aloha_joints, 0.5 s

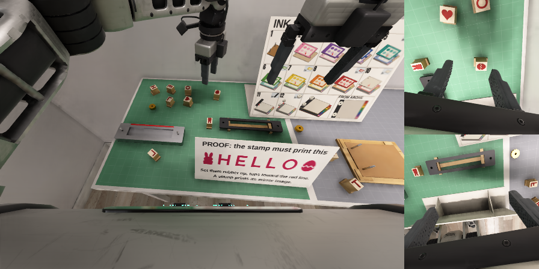R joints 90 51 -61 119 -74 115 -108, 349 -202 245, 0 0 -100, 0 -100 0, 110. L joints 98 -2 -102 53 -76 85 -64, 532 -25 119, 0 0 -100, 89 -46 0, 57. Torso joints 421. Base. Head 0 59. Camera 108 0 418, 52 0 -86, 0 -100 0
[1.704, -0.032, -1.786, 0.919, -1.327, 1.480, -1.124, 0.52, 1.578, 0.886, -1.062, 2.082, -1.297, 2.012, -1.883, 1.00, 0.421, 0.000, 0.000, 0.000, 0.001, 1.029]

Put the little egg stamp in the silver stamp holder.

[1.623, -0.224, -1.810, 0.632, -1.338, 1.464, -1.026, 0.48, 1.578, 0.886, -1.062, 2.082, -1.297, 2.011, -1.883, 1.00, 0.421, 0.000, 0.000, 0.000, 0.001, 1.029]
